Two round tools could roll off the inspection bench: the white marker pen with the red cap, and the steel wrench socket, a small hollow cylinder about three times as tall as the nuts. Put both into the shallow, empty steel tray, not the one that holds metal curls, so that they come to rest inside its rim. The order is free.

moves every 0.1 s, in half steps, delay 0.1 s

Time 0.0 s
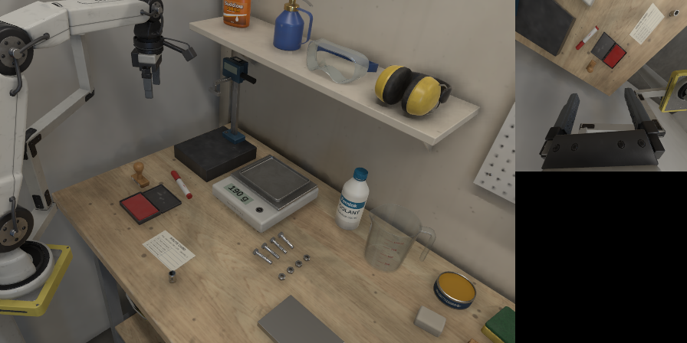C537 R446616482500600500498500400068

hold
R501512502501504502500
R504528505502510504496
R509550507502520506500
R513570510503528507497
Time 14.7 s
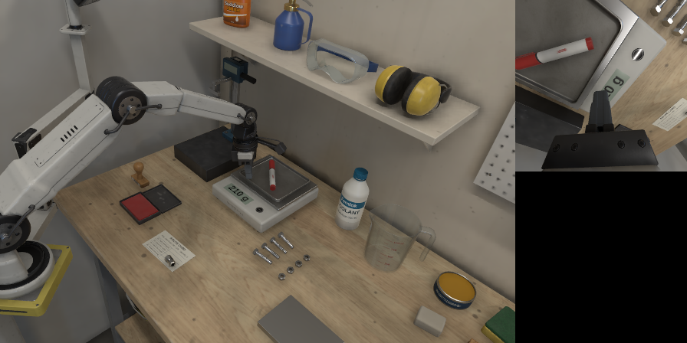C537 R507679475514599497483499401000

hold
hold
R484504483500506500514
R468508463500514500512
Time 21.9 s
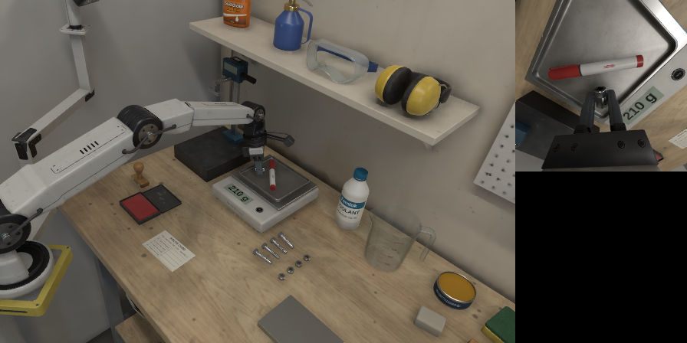C537 R518684495519598500497500400018

R500520500
R500512500
hold
R500502500
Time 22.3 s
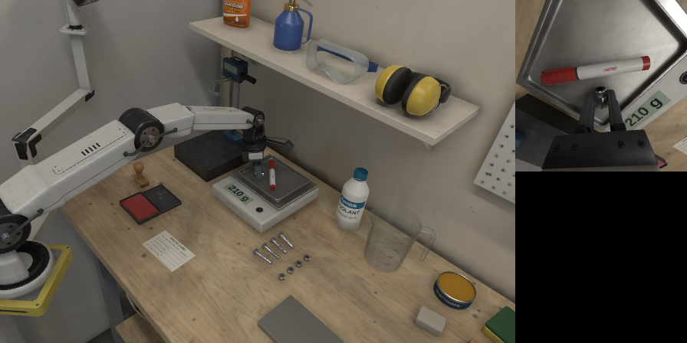C537 R518687495520598500497500400018

hold
hold
R500500500500500500514
hold
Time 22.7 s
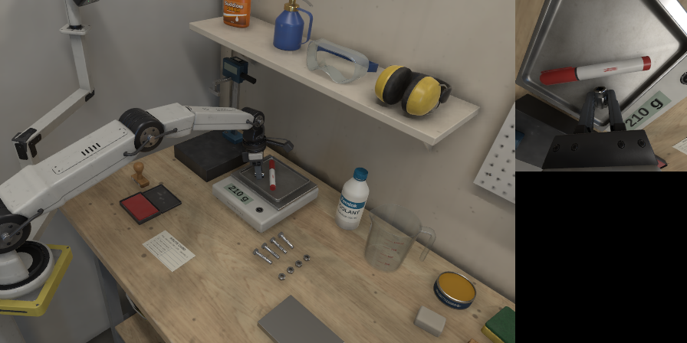C537 R518688495519598500497500400025

hold
hold
R500496500
R497478499
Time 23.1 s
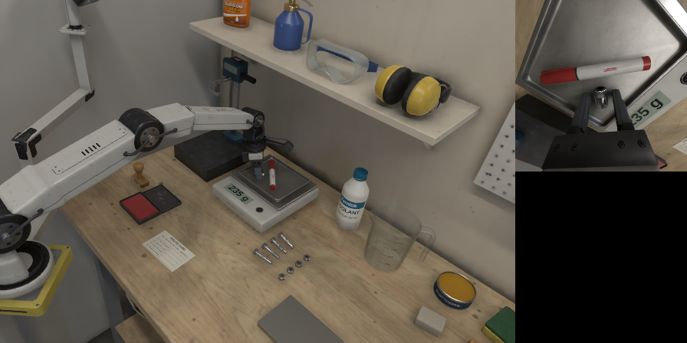C537 R518688495519598500497500400032

R493458494500500500516
R479450480
R465452467
R455450458500500500513
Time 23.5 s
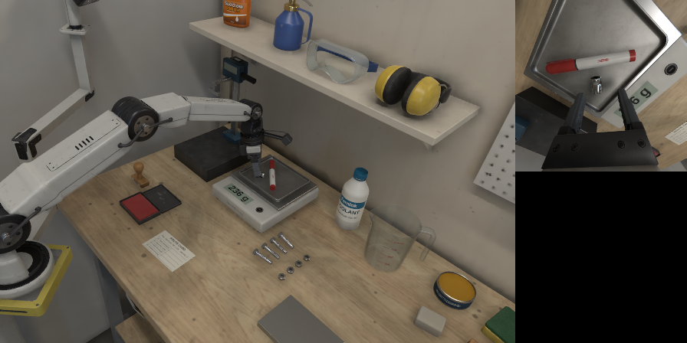C537 R514678491520598500497500400048

R446450451
R443456450499500503507
R454466460
R470478473
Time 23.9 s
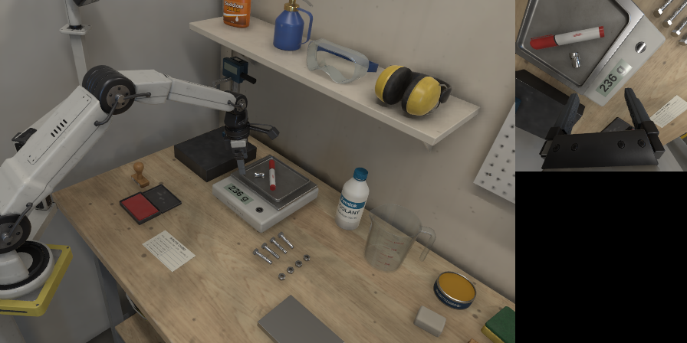C537 R503669482519598500497500400068

R486490486500500500500
hold
hold
hold
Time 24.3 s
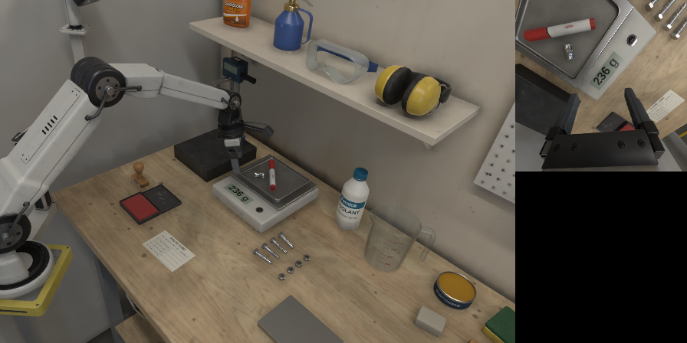C537 R501667480519598500497500400068

hold
hold
hold
hold
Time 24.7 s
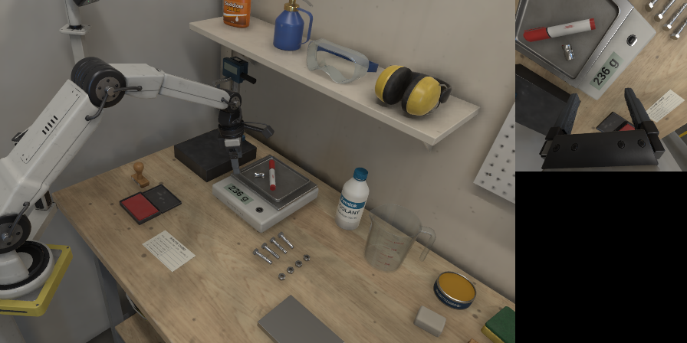C537 R501667480519598500497500400068

hold
hold
hold
hold
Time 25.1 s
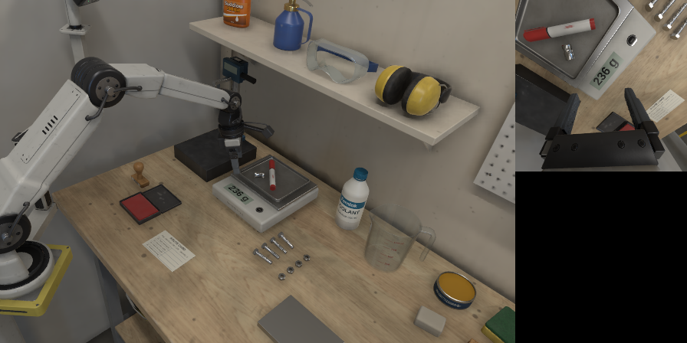C537 R501667480519598500497500400068

done
